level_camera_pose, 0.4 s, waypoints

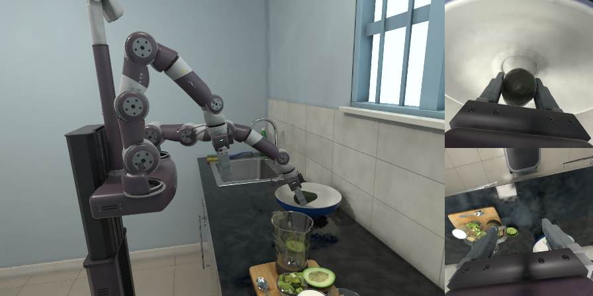R -8 292 922, 14 99 2, -14 0 99, 94. L 333 543 1159, 40 91 -5, 11 0 99, 61. Camera 1513, -1 24 97, 100 6 0
R498573481514599502486500599094 L583636540540591495511500599061

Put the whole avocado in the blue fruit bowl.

L584638540540591495511500599056
